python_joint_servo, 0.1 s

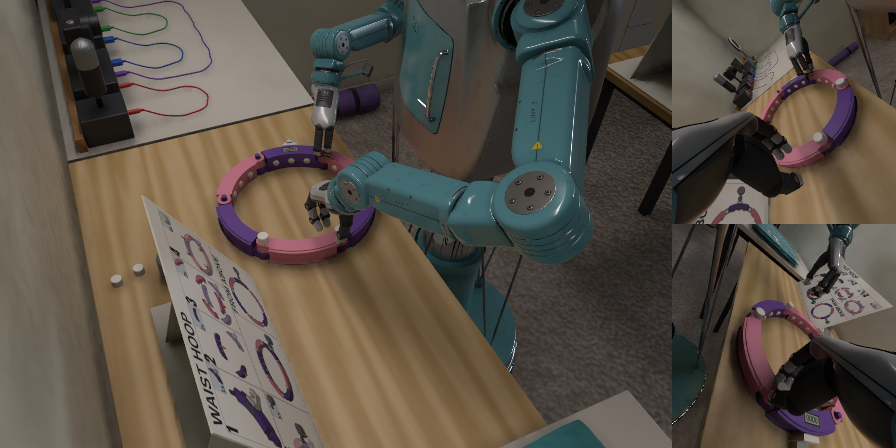R joints -11 31 -21 128 39 -66 -32, 275 -140 54, 2 -2 -100, 44 90 -1, 12, tips 16 33 124, 21 58 125, 4 61 124. L joints 67 64 -96 123 65 -34 -7, 349 175 118, 0 0 -100, -37 93 0, 32, tips 15 -23 124, 22 -70 126, 4 -71 126. Torso joints 355. Base. Camera 555 922 897, -20 -68 -70, -96 27 0
right.servo_j([-0.198, 0.542, -0.369, 2.232, 0.672, -1.156, -0.556])
right.gripper.move(0.012)
right.move_thumb(0.016, 0.033, 0.124)
right.move_index(0.021, 0.058, 0.125)
right.move_middle(0.004, 0.061, 0.124)
left.servo_j([1.167, 1.116, -1.679, 2.140, 1.141, -0.597, -0.117])
left.gripper.move(0.032)
left.move_thumb(0.015, -0.023, 0.124)
left.move_index(0.022, -0.070, 0.126)
left.move_middle(0.004, -0.071, 0.126)
torso.move(0.355)
base.move(0.000, 0.000, 0.000)

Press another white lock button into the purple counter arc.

right.servo_j([-0.197, 0.543, -0.369, 2.231, 0.669, -1.161, -0.554])
right.gripper.move(0.000)
right.move_thumb(0.018, 0.055, 0.116)
right.move_index(0.020, 0.047, 0.120)
right.move_middle(0.005, 0.053, 0.121)
left.servo_j([1.168, 1.116, -1.679, 2.141, 1.141, -0.599, -0.116])
left.move_middle(0.004, -0.070, 0.126)
